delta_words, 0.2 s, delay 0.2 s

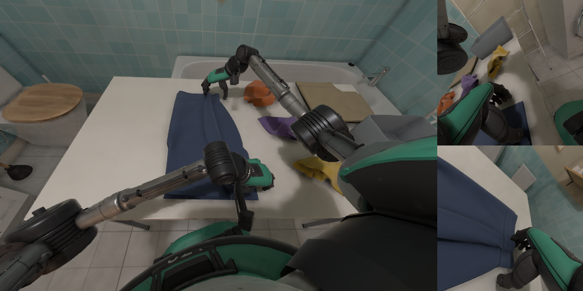R 7 442 565, 2 99 11, -96 -1 27, 68, tips 15 5 124, 21 88 125, 4 89 125, -13 88 122, -27 90 109. L 119 442 139, 0 100 -1, -96 0 -26, 68, tips 15 -5 124, 21 -88 125, 4 -88 125, -13 -89 122, -27 -88 110. Base. Head -20 49. Camera 467, 4 83 55, 100 -5 0

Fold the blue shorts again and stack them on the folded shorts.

R right 26 tipaway 0 open 1t500500500i500500500m500500500r500500500l499500500 L right 30 away 2 ccw 2 open 1t500500500i500500500m500500500r500501500l499498499 B500500500
